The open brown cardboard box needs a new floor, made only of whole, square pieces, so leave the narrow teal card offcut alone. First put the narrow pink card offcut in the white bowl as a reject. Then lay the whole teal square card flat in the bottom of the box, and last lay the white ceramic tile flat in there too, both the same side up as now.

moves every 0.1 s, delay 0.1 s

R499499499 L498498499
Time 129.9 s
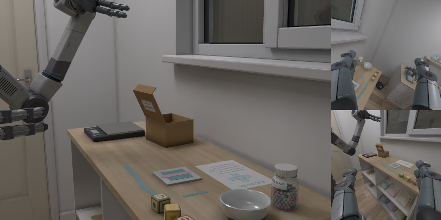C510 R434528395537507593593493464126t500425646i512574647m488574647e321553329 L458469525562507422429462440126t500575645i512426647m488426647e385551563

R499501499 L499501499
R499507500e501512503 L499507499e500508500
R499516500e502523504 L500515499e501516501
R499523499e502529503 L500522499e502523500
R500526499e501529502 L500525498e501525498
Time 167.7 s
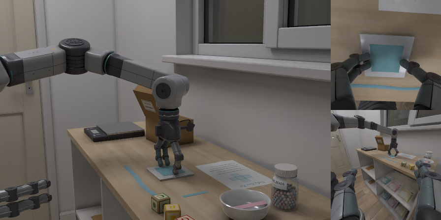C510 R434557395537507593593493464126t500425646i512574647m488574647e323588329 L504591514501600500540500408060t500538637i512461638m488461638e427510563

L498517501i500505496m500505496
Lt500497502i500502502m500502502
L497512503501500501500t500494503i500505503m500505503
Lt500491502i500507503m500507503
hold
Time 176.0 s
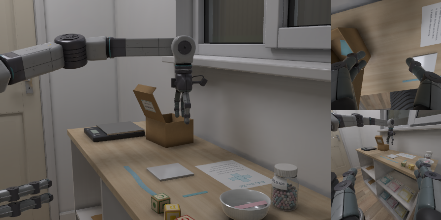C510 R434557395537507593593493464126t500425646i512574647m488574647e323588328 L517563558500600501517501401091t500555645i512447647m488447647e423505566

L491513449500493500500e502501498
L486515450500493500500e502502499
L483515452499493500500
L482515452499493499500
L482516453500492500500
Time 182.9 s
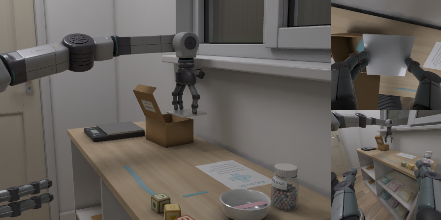C510 R434557395537507593593493464126t500425646i512574647m488574647e323588328 L518559589500600500551499414083t500552646i512452647m488452647e426506563

L471499526
L472500525
L478502519
L485505511e493509508
L492503504e499506503
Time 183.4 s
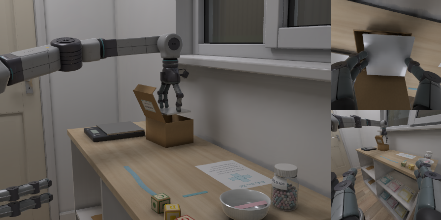C510 R434557395537507593593493464126t500425646i512574647m488574647e323588328 L506560602500600500552500415083t500552646i512452647m488452647e416509572

Le502503500
L498496499
hold
L498498499
L498503499
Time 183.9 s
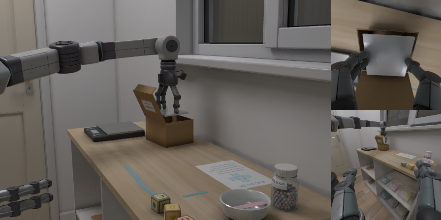C510 R434557395537507593593493464126t500425646i512574647m488574647e323588328 L505561602500600500552500415083t500552646i512452647m488452647e415510573

L498509499
L497515499500499500500
L497518499
L498522499
L498525499
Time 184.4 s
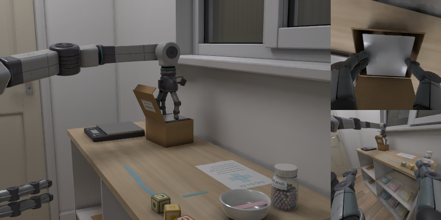C510 R434557395537507593593493464126t500425646i512574647m488574647e323588328 L505571602500600500553500415083t500552646i512452647m488452647e415513574

L497526499
L497525499
L498518499
L498513499
L498509499
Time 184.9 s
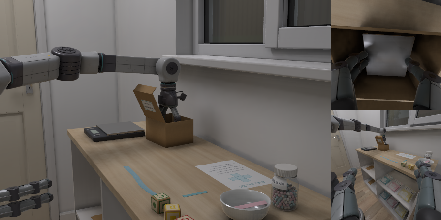C510 R434557395537507593593493464126t500425646i512574647m488574647e323588328 L505583602500600500553501415083t500552646i512452647m488452647e415516574

L498507499
L498505499
L498504499
L498502499
hold
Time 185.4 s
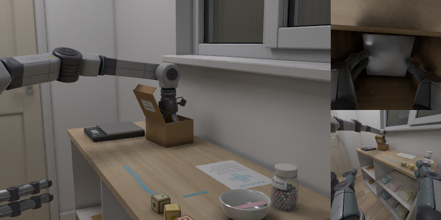C510 R434557395537507593593493464126t500425646i512574647m488574647e323588328 L505588602500600500553500415083t500552646i512452647m488451647e415517574

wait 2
Lt500490500i500508500m500508500
Lt500501500i500501500m500500501
Li500499500m500499500
Lt500502500i500498500m500498500
Lt500503500i500497500m500497500
Lt500504500i500496500m500496500
Lt500504500i500496500m500495500
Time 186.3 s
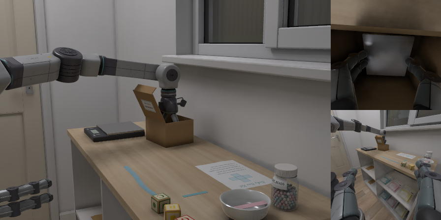C510 R434557395537507593593493464126t500425646i512574647m488574647e323588328 L505588602500600500553501415087t500554646i512449647m488450647e416517574

Lt500504500i500496500
Lm500496500
Li500499500
Lm500500499
hold
L498491499t500498500m500499500
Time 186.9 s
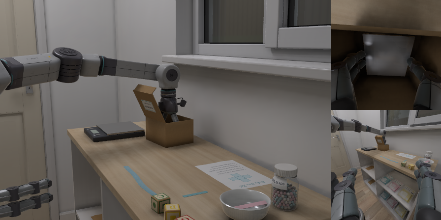C510 R434557395537507593593493464126t500425646i512574647m488574647e323588328 L505588602500600500553500415093t500557646i512447647m488447646e415517574

L498477499t500493500i500503500m500502501
L498464499t500498500i500501500m500501500
L498457499m500501500
L498456499i500499500
L498456498
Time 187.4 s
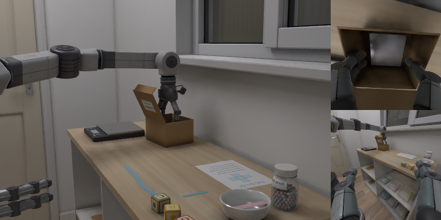C510 R434557395537507593593493464126t500425646i512574647m488574647e323588328 L505571602500600500553500415090t500554646i512448647m488448647e415513574

L496456499500499500500t500506500i500493500m500493500
L493456500501498498500t500509500i500490500m500490500e496493502
L488459501502495495500e484503510
L482461502504492492500e476519518
L479462502505489490500
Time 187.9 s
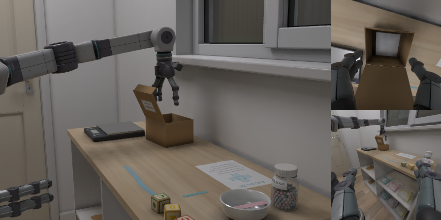C510 R434557395537507593593493464126t500425646i512574647m488574647e323588328 L500548603510599505560498420108t500563646i512438647m488438647e408514578

L478462503506488489500
L478463502506488489500m500499500
L478463502506488489500
L481467503506489491500
L483472503505491493500
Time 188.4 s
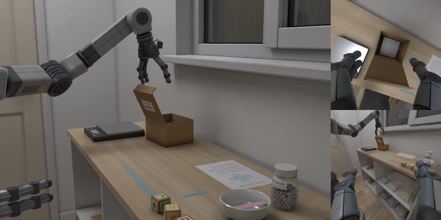C510 R434557395537507593593493464126t500425646i512574647m488574647e323588328 L491531606526595517574492433109t500564646i512438647m488437647e401531581

L488481501503494495500
L494491500
hold
hold
hold
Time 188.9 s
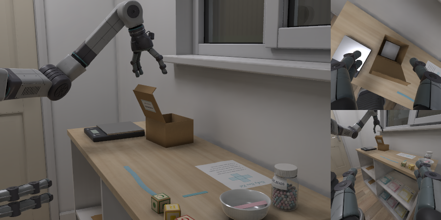C510 R434557395537507593593493464126t500425646i512574647m488574647e323588328 L489527606529593521577490437109t500564646i512438647m488437647e401533581

hold
hold
L498498498
hold
hold
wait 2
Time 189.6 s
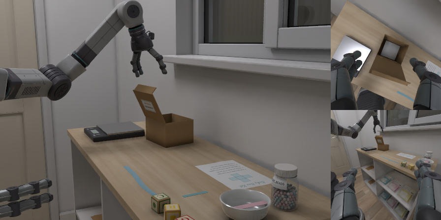C510 R434557395537507593593493464126t500425646i512574647m488574647e323588328 L489527606529593521577490437109t500564646i512438647m488437647e401533581

hold
hold
hold
hold
hold
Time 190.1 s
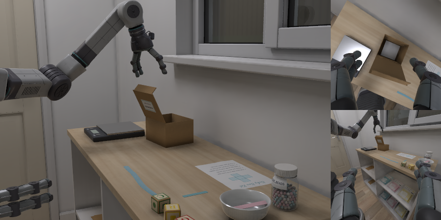C510 R434557395537507593593493464126t500425646i512574647m488574647e323588328 L489527606529593521577490437109t500564646i512438647m488437647e401533581

done
